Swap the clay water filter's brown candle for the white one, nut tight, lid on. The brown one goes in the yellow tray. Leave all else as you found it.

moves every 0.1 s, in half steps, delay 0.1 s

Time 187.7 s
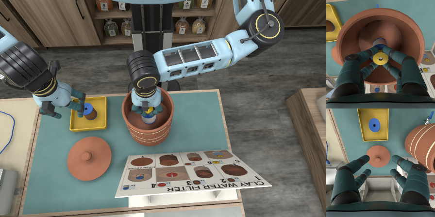C566 R438632311500600499600500507046t519469631i519532631m481532631r481469631e384579365 L496645317501600501600499497008t519512630i519488630m481488631r481512630e567590346

hold
hold
L503496503
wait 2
L503496503499518502500
L503496503499540502500
L503496503500572500500
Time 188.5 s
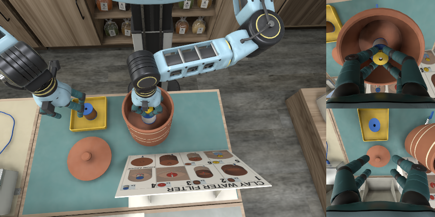C566 R438632311500600499600500507046t519469631i519532631m481532631r481469631e384579365 L496645317500600501599500490007t519512630i519488630m481488631r481512630e568589346

L503496503500598500500
L503496503500614500500
L503496503500622500500
L503496503500624500500
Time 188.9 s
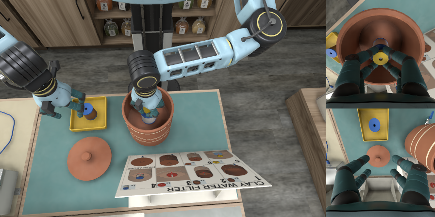C566 R438632311500600499600500507046t519469631i519532631m481532631r481469631e384579365 L496645317501600500579500438007t519512630i519488630m481488631r481512630e568587345

L503496503500624500500
L503496503500624500500
L503496503502624501500
L503496503502626501500
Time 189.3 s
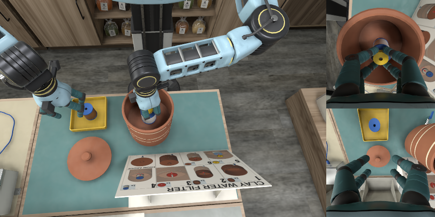C566 R438632311500600499600500507046t519469631i519532631m481532631r481469631e384579365 L496646318501600500523500403007t519512630i519488630m481488631r481512630e568585345

L503496503500626500500
L503496503500626500500
L503496503499624502500
L503496503502624501500
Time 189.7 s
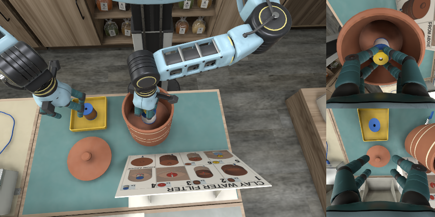C566 R438632311500600499600500507046t519469631i519532631m481532631r481469631e384579365 L496646318501600500456501410007t519512630i519488630m481488631r481512630e568583344

L503496503500624500500
L503496503500626500500
L503496503499626502500
L503496503501626503500
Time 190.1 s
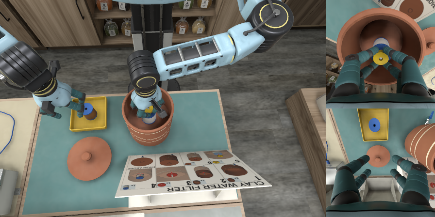C566 R438632310500600499600500507046t519469631i519532631m481532631r481469631e384579365 L497646318501600500409501458007t519512630i519488630m481488631r481512630e568582344

L503496503502624501500
L503496503500624500500
L503496503500624500500
L503496503499626502500
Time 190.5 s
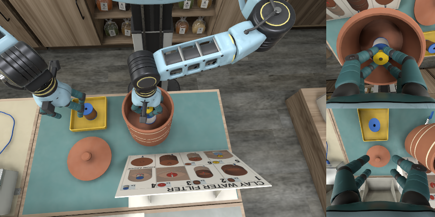C566 R438632310500600499600500507046t519469631i519532631m481532631r481469631e384579365 L497646317501600500403501524007t519512630i519488630m481488631r481512630e568580344

L503496503502626501500
L503496503502626501500
L503496503500624500500
L503496503500624500500
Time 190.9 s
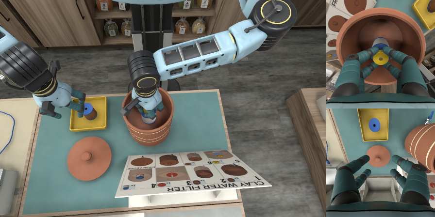C566 R438632310500600499600500507046t519469631i519532631m481532631r481469631e384579365 L497646317501600501440500580007t519512630i519488630m481488631r481512630e568579343

L503496503500624500500
L503498503502626501500
L503498503502626501500
L503496503502626501500
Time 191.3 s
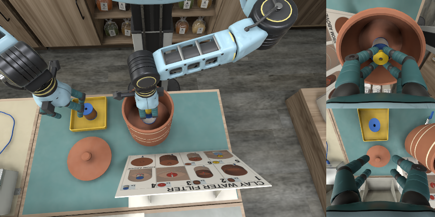C566 R438632311500600499600500507046t519469631i519532631m481532631r481469631e384579365 L497646317501600500504499600007t519512630i519488630m481488631r481512630e567578343

L503496503500622500500
L503496503500606500500
L503496503500584500500
L503496503500554500500
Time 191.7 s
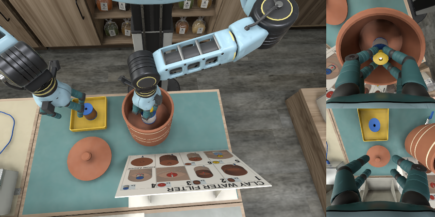C566 R438632311500600499600500507046t519469631i519532631m481532631r481469631e384579365 L496646317501600500560499580007t519512630i519488630m481488631r481512630e567577343

hold
hold
hold
hold
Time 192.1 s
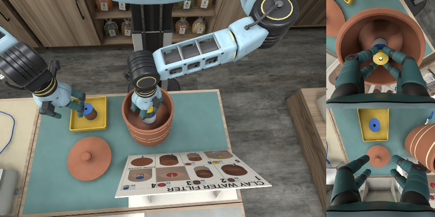C566 R438632311500600499600500507046t519469631i519532631m481532631r481469631e384579365 L496646317501600500569499572007t519512630i519488630m481488631r481512630e567577343

hold
Lt499493498i500512495m500514494r500488495
Lt499500500i500503498m500505498r500496498
Lt499507501i500494500m500494500r500506500
Lt499509501i500491501m500491500r500509501
Lt499509501i500491501m500491500r500509501
L503500503t500505500m500494500
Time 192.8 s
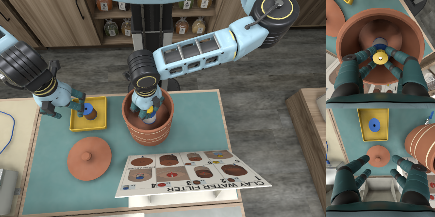C566 R438632311500600499600500507046t519469631i519532631m481532631r481469631e384579365 L497645317501600500569499572024t518520631i519481631m481480631r481519631e567577343

Lt500501500i500497500m500498500r500502500
hold
L501498503500488500500i500501500
L503498503500468500500i500501500
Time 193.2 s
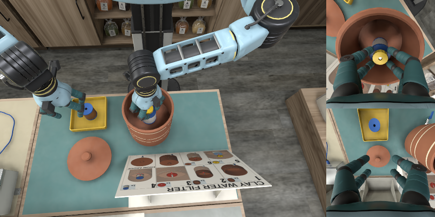C566 R438632311500600499600500507046t519469631i519532631m481532631r481469631e384579365 L497646317501600500568499573027t518522631i519478631m481478631r481521631e567577343

L503498503500438500500
L503498503500404500500
L501498503500380500500
L502498501498366499500
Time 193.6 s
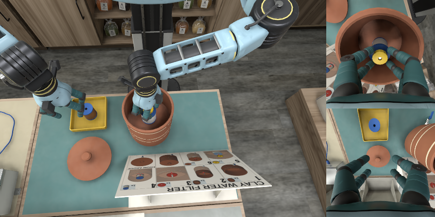C566 R438632311500600499600500507046t519469631i519532631m481532631r481469631e384579365 L497645317501600501532499595027t518521631i519479631m481478631r481521631e567577343

L502500501498360499500
L501500503498358499500
L503500503497356501500
L503500503497356501500
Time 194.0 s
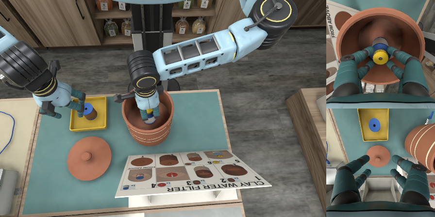C566 R438632311500600499600500507046t519469631i519532631m481532631r481469631e384579365 L497645317501600501457500590026t518521631i519479631m481478631r481521631e567579343

L503498503498358499500
L503498503500358500500
L501498503500358500500
L502500501498358499500
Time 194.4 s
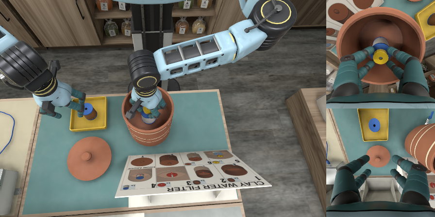C566 R438632311500600499600500507046t519469631i519532631m481532631r481469631e384579365 L497645318500600501406500534026t518521631i519479631m481478631r481521631e568580344

L502500501498358499500
L503500503498356499500
L503498503498356499500
L503498503498356499500
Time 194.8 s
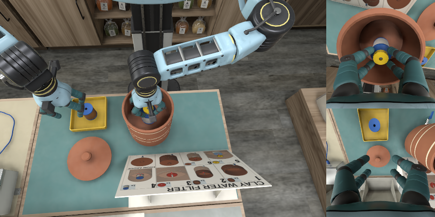C566 R438632311500600499600500507046t519469631i519532631m481532631r481469631e384579365 L497645318500600500409500458026t518521631i519479631m481478631r481521631e568582344

L501498503500358500500
L501500503500358500500
L501500503500358500500
L503500503498358499500
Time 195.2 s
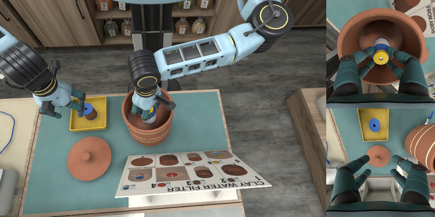C566 R438632311500600499600500507046t519469631i519532631m481532631r481469631e384579365 L497645318500600500465501406026t518521631i519479631m481478631r481521631e568583344

L503498503498358499500
L501498503498358499500
L502498501500356500500
L502500501500356500500
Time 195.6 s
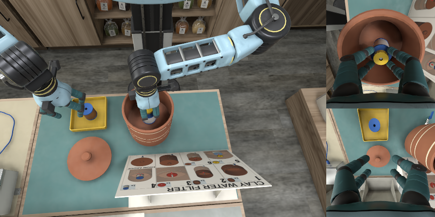C566 R438632311500600499600500507046t519469631i519532631m481532631r481469631e384579365 L496645318501600500540500408026t518521631i519479631m481478631r481521631e568586345

L503500503500356500500
L503500503500358500500
L503498503498370499500
L503498503500390500500
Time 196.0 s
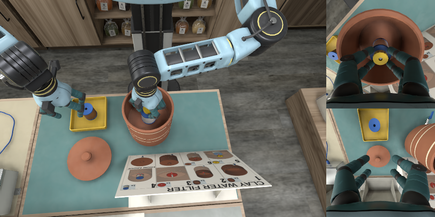C566 R438632311500600499600500507046t519469631i519532631m481532631r481469631e384579365 L497645317501600500593499462026t518521631i519479631m481478631r481521631e568588345

L501498503500422500500
L502500501500454500500
hold
hold
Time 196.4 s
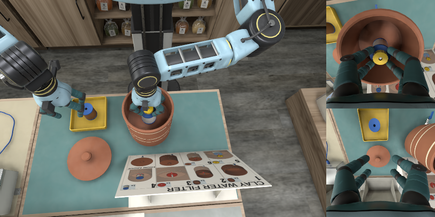C566 R438632311500600499600500507046t519469631i519532631m481532631r481469631e384579365 L496645317501600501600499496026t518521631i519479631m481478631r481521631e567589346

Lt500495500i500505500m500505500r500495500
L503498503
Lt500495500i500505500m500505500r500495500
Lt500495500i500505500m500505500r500495500
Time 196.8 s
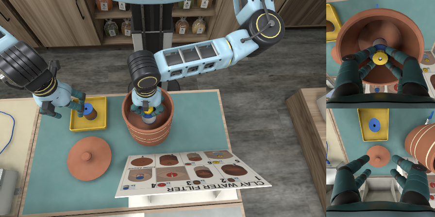C566 R438632311500600499600500507046t519469631i519532631m481532631r481469631e384579365 L497645317501600501600499497017t518517631i519483631m481482631r481517631e568590346

Lt500495500i500505500m500505500r500495500
Lt500495500i500505500m500500499r500495500
Lt501500500i500506500m500499500r500500499
Lt500501500i500506500
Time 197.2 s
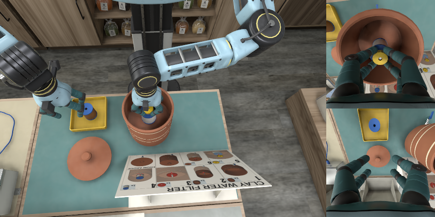C566 R438632311500600499600500507046t519469631i519532631m481532631r481469631e384579365 L497645317501600501600499497011t519513631i519486632m481483631r481515631e568589346

Li500507499
Li500508499
Lt500496499i500508497m500505499r500496499
Lt500490496i500517492m500514495r500486495
Lt500485493i500525486m500523490r500477490
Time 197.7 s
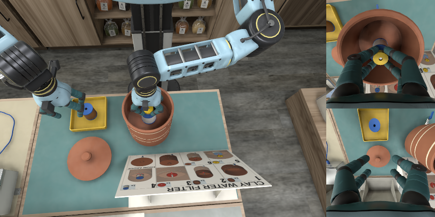C566 R438632311500600499600500507046t519469631i519532631m481532631r481469631e384579365 L496645318501600501600499497007t519512631i519489632m481484631r481516631e568590346

Lt500485492i500527483m500524487r500475487
Lt500486493i500527484m500523488r500476488
Li500526485
Lt499487494
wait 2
L504496502500510500500
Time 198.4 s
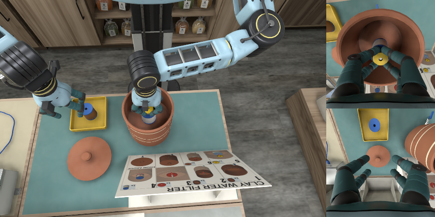C566 R438632311500600499600500507046t519469631i519532631m481532631r481469631e384579365 L496646318501600501600499497001t519509629i519491631m481488630r481513630e568590346

L504498502500522500500
L504498502500540500500
L504498502500554500500
L504498502500562500500
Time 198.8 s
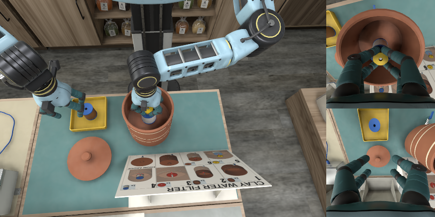C566 R438632311500600499600500507046t519469631i519532631m481532631r481469631e384579365 L496646318501600501598499480001t519508629i519491631m481488630r481513630e568589346

L504498502499566502500
L504498502499568502500
L504498502500570500500t499488495i500525486r500476488
L504496502500570500500
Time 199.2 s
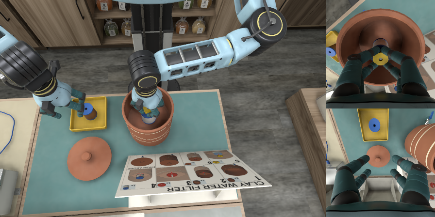C566 R438632311500600499600500507046t519469631i519532631m481532631r481469631e384579365 L496646318500600500584500446001t519508629i519491631m481488630r481512630e568588345

L504496502500570500500
L504496502500570500500
L503496503500570500500t499490495i501523488m501520490r501478489
L503496503500568500500t499488494i501525485m501522488r501476487
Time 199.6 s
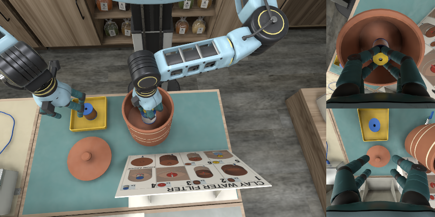C566 R438632311500600499600500507046t519469631i519532631m481532631r481469631e384579365 L497646318501600500558500419001t519508630i519491631m481488630r481512630e568586345

L503498503500568500500r501476487
L501498503500568500500i501525486m501522489r501476487
L501496503500568500500t499493497i501518491m501515493r501483492
L501496503500570500500i501518491m501515493r501483492
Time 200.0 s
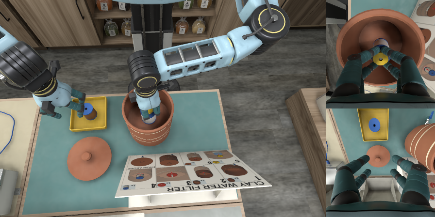C566 R438632311500600499600500507046t519469631i519532631m481532631r481469631e384579365 L497646318501600500525500403001t519509630i519491631m481488630r481513630e568585345

L503496503500570500500i501520490m501515493r501483492
L503496503500568500500m501515494r501482492
L503496503502568501500i501519491m501515494r501482492
L503498503501568503500
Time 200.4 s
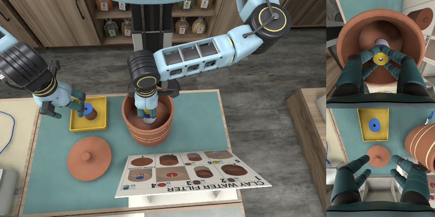C566 R438632310500600499600500507046t519469631i519532631m481532631r481469631e384579365 L497646318501600500487500401002t519509630i519491631m481488630r481513630e568584344

L503498503501568503500
L503498503499568502500
L503498503500568500500
L501498503500570500500i501520489m501516492r501480490
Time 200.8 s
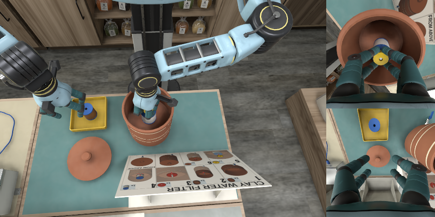C566 R438632311500600499600500507046t519469631i519532631m481532631r481469631e384579365 L497646318500600500452501412002t519509630i519491631m481488630r481513630e568583344

L501498503500570500500t499490496i501523488m501518491r501478489
L501498503500570500500t499491496i501520489m501516492r501480490
L501498503500568500500t499492497i501519490m501514493r501482491
L501498503500568500500i501519490m501514493r501481491
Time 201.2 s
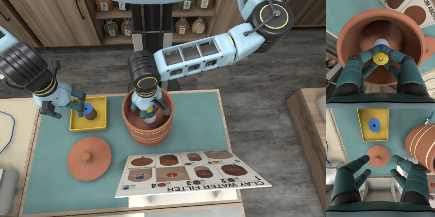C566 R438632311500600499600500507046t519469631i519532631m481532631r481469631e384579365 L497646317501600500423501437002t519509630i519491631m481488630r481513630e568582344

L501498503500568500500i501519491m501515493r501481491
L502498505499568502500i501519491m501515493r501481491
L502498505501568503500i501519491m501515493r501481491
L502498505502568501500i501520489m501516492r501480490
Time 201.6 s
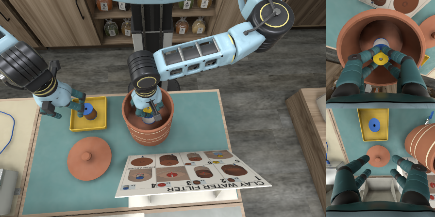C566 R438632310500600499600500507046t519469631i519532631m481532631r481469631e384579365 L497646317500600500405500469002t519509630i519491632m481488630r481513630e568581344

L503496503500568500500t498490496i501523488m501518491r501478489
L502496505500570500500t498488495i501525486m501521490r501476487
L502496505500570500500t499487494i501526485m501522489r501475486
L502496505502568501500i501525486m501521489r501475486
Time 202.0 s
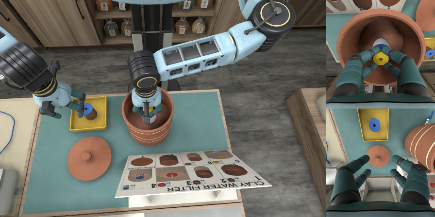C566 R438632310500600499600500507046t519469631i519532631m481532631r481469631e384579365 L497646317501600500400501506001t519509630i519492631m481488630r481513630e568580344

L502496505502568501500i501524486m502521489r501475486
L502496505502568501500i502524486m502521489r501475486
L502496505500568500500t498488494i502525486m502521489r502475486
L502496505500568500500i502525486m502521489r502475486
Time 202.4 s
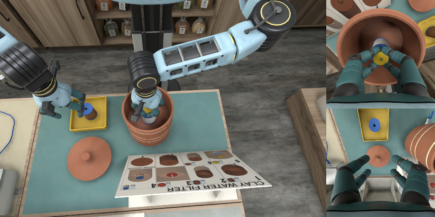C566 R438632310500600499600500507046t519469631i519532631m481532631r481469631e384579365 L497646317501600501409500542001t519509630i519492631m481488630r481513630e568580344

L502496505500570500500i502525486m502521489r502475486
L502496505500570500500i502525486m502521489r502475486
L504496506502570501500i502525486m502521489r502475486
L504496506502568501500i502525486m502521489r502475486
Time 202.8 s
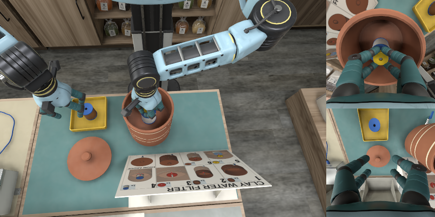C566 R438632310500600499600500507046t519469631i519532631m481532631r481469631e384579365 L496646317501600500432500573001t519509630i519491631m481488630r481513630e568579343

L505496504502568501500i502525486m502521489r502475486
L505496504500568500500i502525486m502521489r502475486
L505496504500568500500i502525486m502521489r502475486
L505496504500568500500i502525486m502521489r502475486
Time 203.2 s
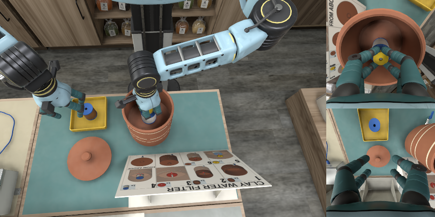C566 R438632311500600499600500507046t519469631i519532631m481532631r481469631e384579365 L496646317500600500463500593001t519509630i519491631m481488630r481513630e568579343

L505496504500568500500t499486493i500526484m500522488r500476488
L505496504500570500500
L505496504500568500500
L503496503500556500500
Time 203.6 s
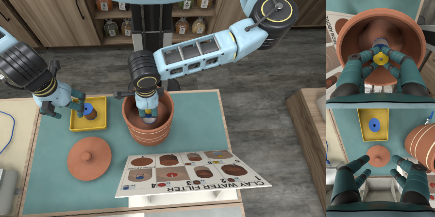C566 R438632310500600499600500507046t519469631i519532631m481532631r481469631e384579365 L497646317500600500499500600001t520508629i519491631m481490630r481513630e568578343

L503498503500496500500
hold
hold
hold
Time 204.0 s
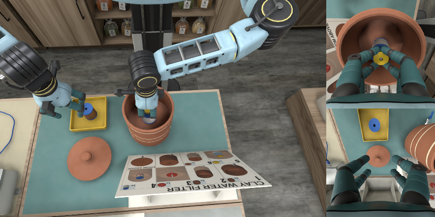C566 R438632311500600499600500507046t519469631i519532631m481532631r481469631e384579365 L497646317500600500498500600000t520508629i519491631m481490630r481512630e568578343

hold
L503498503500500500500
L503498503500504500500t498485492i500528483m500523487r500475486
L503498503500506500500
L501498503500506500500i500529482
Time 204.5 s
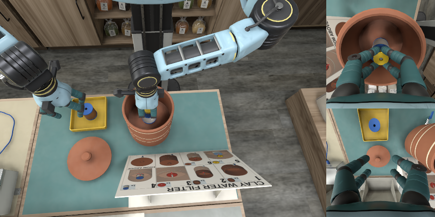C566 R438632311500600499600500507046t519469631i519532631m481532631r481469631e384579365 L497646317500600500499500600000t520508629i519491631m481490630r481512630e568578343

L501498503500506500500
L501498503500506500500t499490495i500522488m500516492r500482491
L501498503500508500500i500521489r500482492
L501498503500508500500t498488495i500524487m500518491r500479490
